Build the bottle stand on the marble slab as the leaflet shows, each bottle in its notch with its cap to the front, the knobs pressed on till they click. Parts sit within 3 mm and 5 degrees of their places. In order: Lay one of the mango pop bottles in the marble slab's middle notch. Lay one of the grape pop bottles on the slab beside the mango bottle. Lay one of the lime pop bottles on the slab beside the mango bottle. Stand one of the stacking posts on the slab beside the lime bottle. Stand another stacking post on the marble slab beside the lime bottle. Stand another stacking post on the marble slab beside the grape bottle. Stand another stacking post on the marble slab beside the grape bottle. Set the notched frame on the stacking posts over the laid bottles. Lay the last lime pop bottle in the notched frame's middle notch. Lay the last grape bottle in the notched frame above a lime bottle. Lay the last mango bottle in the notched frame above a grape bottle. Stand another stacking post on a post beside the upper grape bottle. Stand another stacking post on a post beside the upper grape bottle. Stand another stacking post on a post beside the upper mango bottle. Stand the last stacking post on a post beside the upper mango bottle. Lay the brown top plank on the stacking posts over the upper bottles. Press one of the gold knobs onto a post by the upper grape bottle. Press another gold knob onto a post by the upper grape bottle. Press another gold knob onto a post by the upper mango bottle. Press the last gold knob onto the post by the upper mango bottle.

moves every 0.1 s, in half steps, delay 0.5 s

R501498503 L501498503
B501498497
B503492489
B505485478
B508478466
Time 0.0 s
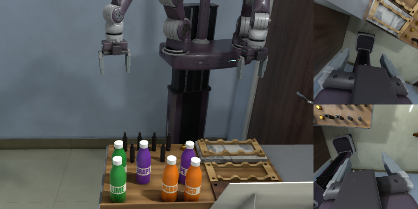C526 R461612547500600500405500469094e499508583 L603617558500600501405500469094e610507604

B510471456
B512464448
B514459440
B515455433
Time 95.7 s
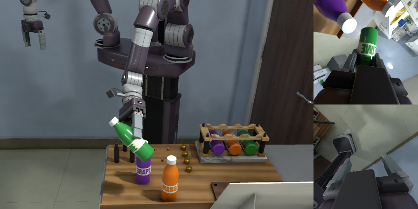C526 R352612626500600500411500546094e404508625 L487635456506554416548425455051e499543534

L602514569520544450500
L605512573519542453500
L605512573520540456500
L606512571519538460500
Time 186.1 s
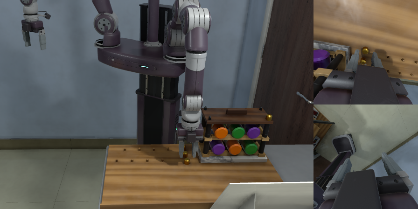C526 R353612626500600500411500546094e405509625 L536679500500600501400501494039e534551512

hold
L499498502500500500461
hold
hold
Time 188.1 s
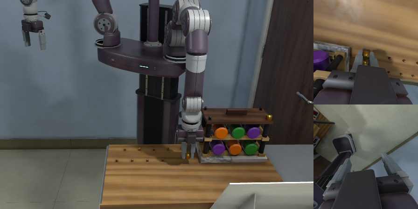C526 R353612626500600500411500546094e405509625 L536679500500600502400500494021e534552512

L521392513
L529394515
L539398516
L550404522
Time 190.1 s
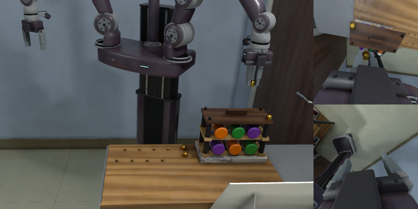C526 R353612626500600500411500546094e404509625 L597612525498600501400498494021e554508557

L500542500
L497520501
L499506502
hold
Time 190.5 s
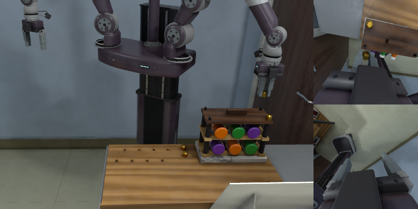C526 R353612626500600500411500546094e404509625 L609624530498600501400499494021e568517555

hold
hold
L498500499
L498502499500502500500
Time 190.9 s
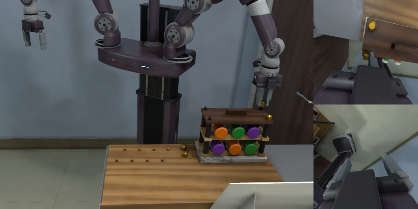C526 R353612626500600500411500546094e405509625 L610635530500600501400500494021e572522552

L498504499
L500506500
L500508500
L500510500
L500508500
L500508500
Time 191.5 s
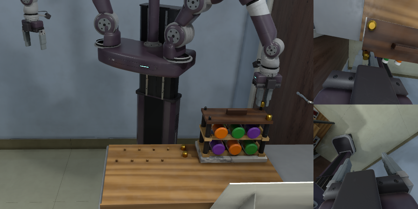C526 R353612626500600500411500546094e405508625 L610636530500600501400500494021e573523552

L500508500
L500508500
L498506499
L498506499500500500515
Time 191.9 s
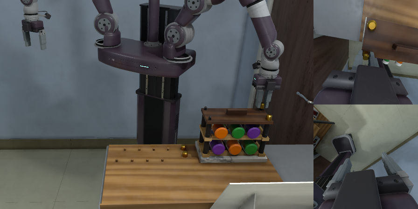C526 R353612626500600500411500546094e405509625 L610638530499600501400499494021e573524551

L500506500500500500511
hold
L500500500
hold
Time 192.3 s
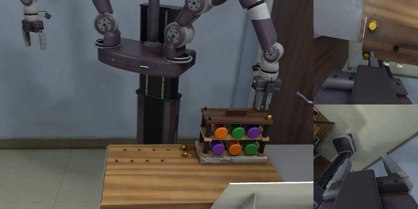C526 R353612626500600500411500546094e405509625 L610639530499600501400499494021e574525551

hold
L499476502
L496452501
L478436495
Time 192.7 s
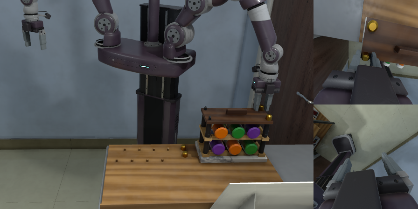C526 R353612626500600500411500546094e405509625 L610641530499600501400499494032e575526550

L457430491
L429444484
L406464479
L396478476499500502500
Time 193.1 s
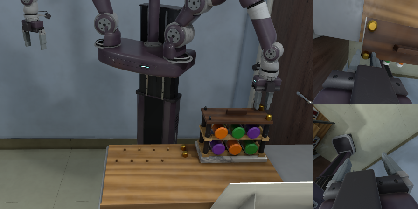C526 R353612626500600500411500546094e405509625 L610637530500600501400500494032e574525551

L394484476
L395492474
L396500476
L396510476
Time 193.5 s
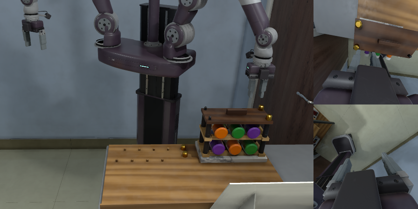C526 R353612626500600500411500546094e405508625 L598624527500600501400500494032e563515554

L396520476499500504507
L403536476
L409550476
L419564479
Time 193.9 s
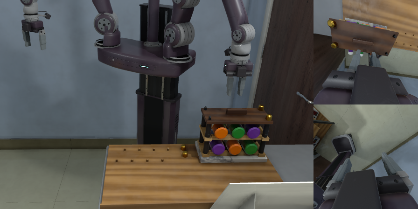C526 R353612626500600500411500546094e405508625 L578622522501600501400501494032e549509554

L430578482
L445588487
L457594489e488570419
L467600492e491580420
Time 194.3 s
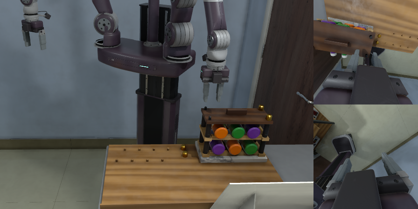C526 R353612626500600500411500546094e405508625 L554628516501600501400501494039e540509550

Re500502500 L476602495e492588432
L484596497
L492584500498498499500
L497562501
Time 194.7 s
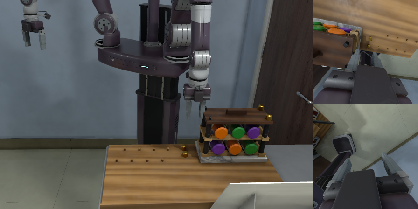C526 R353612626500600500411500546094e405508625 L541643513501600502400501494039e536519536

L501538503
Re502500501 L501518503e503518484
hold
hold
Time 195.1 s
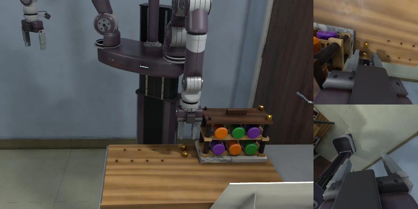C526 R353612626500600500411500546094e405508625 L535667512500600502400500494039e534537520

hold
L502514501
L502528501
L501540503502502501500
